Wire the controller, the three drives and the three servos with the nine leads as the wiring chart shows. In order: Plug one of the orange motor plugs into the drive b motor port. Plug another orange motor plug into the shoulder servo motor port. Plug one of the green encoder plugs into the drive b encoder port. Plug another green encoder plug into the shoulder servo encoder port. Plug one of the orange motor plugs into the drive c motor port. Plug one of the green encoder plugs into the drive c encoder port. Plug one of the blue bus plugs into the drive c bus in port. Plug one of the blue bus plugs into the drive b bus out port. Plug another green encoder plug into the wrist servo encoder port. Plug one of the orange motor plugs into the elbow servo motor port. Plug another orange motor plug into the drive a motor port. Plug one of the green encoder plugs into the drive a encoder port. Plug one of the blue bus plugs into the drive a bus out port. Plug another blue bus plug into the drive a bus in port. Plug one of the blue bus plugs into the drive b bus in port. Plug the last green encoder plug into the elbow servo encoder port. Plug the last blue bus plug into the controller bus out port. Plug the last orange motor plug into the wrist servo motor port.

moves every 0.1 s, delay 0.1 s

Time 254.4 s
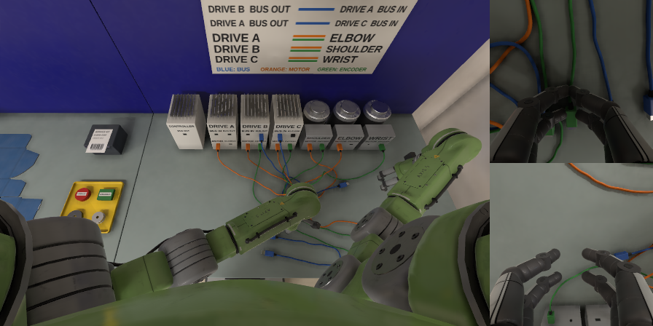C562 R631677322499600502400499500029t519478647i518522647m482522647r482478646e575621268 L538699293498600501452500412000t519501647i518492647m482487645r482513645e473620257 E500562

L497486499
L489478501500502500500
L471476504500507500500
Re500499500 L459478509500513500500e471499489
L458482520500517500500
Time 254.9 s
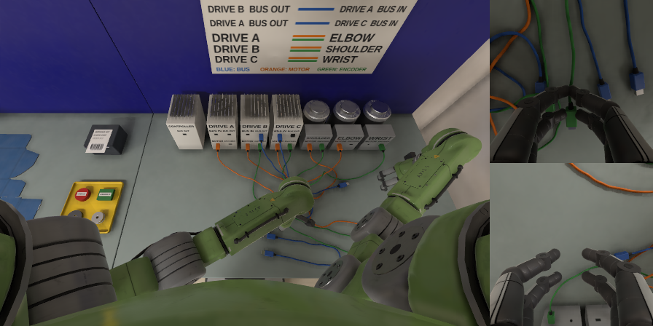C562 R630677322499600502400499500029t519478647i518522647m482522647r482478646e575621268 L532691294498600501448500415000t519501647i518492647m482487645r482513645e467617254 E500562

L462485530499520500500
L467489536499522501500
L471491538500523501500
L471492538500524501500
L470493536500524501500
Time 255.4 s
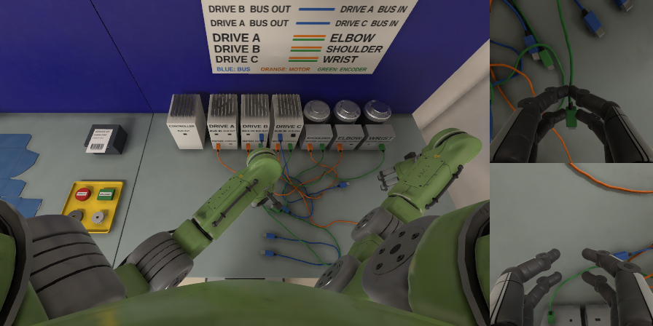C562 R631677322499600502400499500029t519478647i518522647m482522647r482478646e575620268 L512683312500600500418500443000t519501647i518492647m482487645r482513645e461618254 E500562

L470493537501524500500
L471493538501523500500
L473494541500523500500
L473496542500521501500
L470500541501519501500
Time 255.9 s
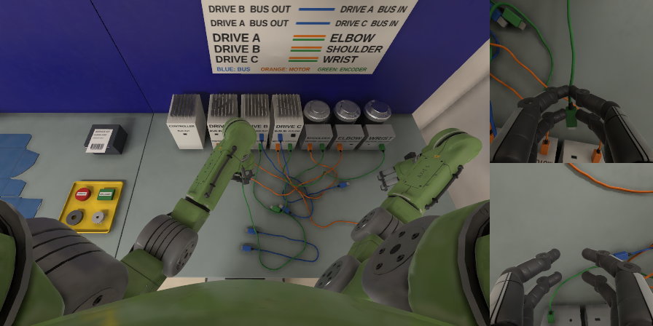C562 R631677322499600502400499500029t519478647i518522647m482522647r482478646e575620268 L497680334500600499401500484000t519501647i518492647m482487645r482513645e462618264 E500562

L471507540501515500500
L482516538501508500500
L492519534
L497515523
L500509512501500500500
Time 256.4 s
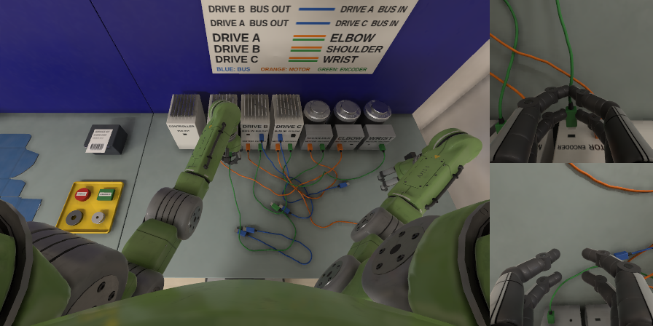C562 R631677322499600502400499500029t519478647i518522647m482522647r482478646e575620267 L487686354500600499400500502000t519501647i518492647m482487645r482513645e464619280 E500562

L500504504
hold
hold
hold
L500499499
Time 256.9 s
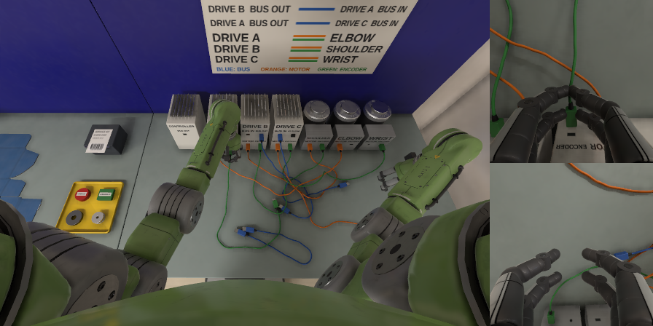C562 R631677322499600502400499500029t519478647i518522647m482522647r482478646e575620268 L487688356500600499400500502000t519501647i518492647m482487645r482513645e464619283 E500562

hold
hold
L499499503500501500500
L498499507499502500500
L498501508
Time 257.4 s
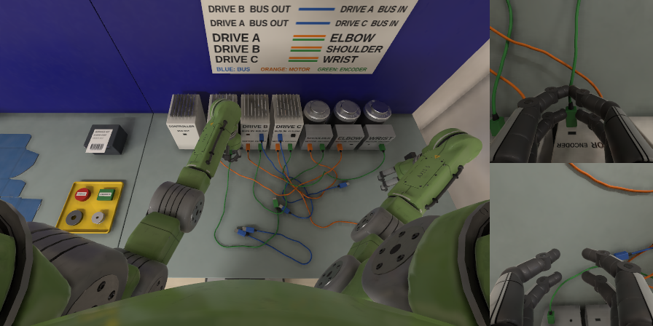C562 R631677322499600502400499500029t519478647i518522647m482522647r482478646e575620268 L487688357499600499400499503000t519501647i518492647m482487645r482513645e464619283 E500562

L499503506
L499502505
L499502503
L499500503
L499499503
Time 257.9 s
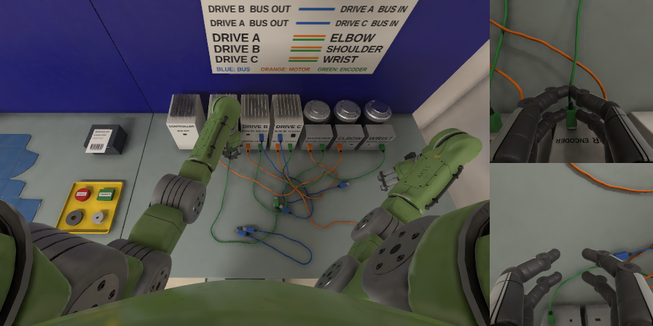C562 R631677322499600502400499500029t519478647i518522647m482522647r482478646e575620267 L487689361499600498400499504000t519501647i518492647m482487645r482513645e465618288 E500562

L499498503
L499498504
L499498505
L499499506
L499499506
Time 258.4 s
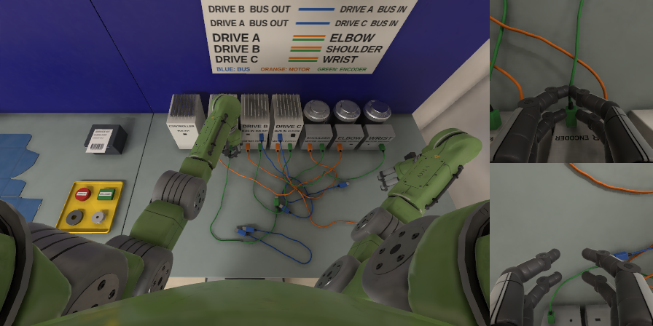C562 R631677322499600502400499500029t519478647i518522647m482522647r482478646e575620268 L487689363499600498400499504000t519501647i518492647m482487645r482513645e465617290 E500562

L500498507
L500498508
L499498507
hold
hold
